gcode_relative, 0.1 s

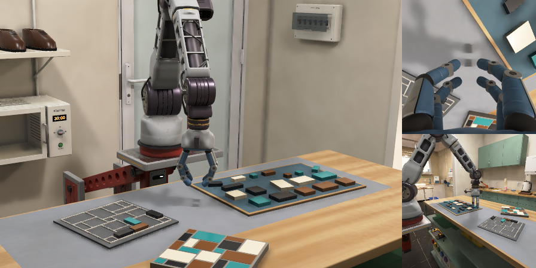R 736 -175 75, 0 0 -100, 66 75 0, 27, tips 18 -22 147, 18 22 147, -18 22 147, -18 -22 147. Camera 1945 -1087 570, -77 59 -23, 60 80 2

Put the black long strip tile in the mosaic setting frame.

G91 G1 X-2.8 Y12.0 Z-0.3 A0.3 B0.1 C-3.8 S27.4
